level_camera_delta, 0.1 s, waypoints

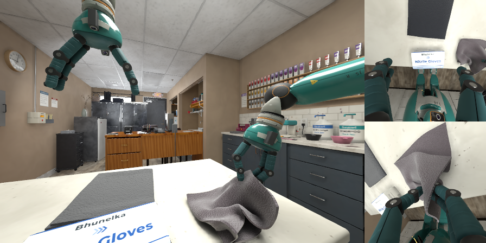R 171 148 329, -39 92 1, 91 39 -16, 1, tips 0 -11 146, 12 5 147, -12 9 147. L -183 -80 266, 0 100 0, 94 0 33, 126, tips 0 75 145, 12 -74 147, -12 -74 147. Head -20 0. Camera 1104, 0 0 100, 100 0 0

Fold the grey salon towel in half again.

R484463501496519483499t500516492i500488494m500487494 L500500500500500499500
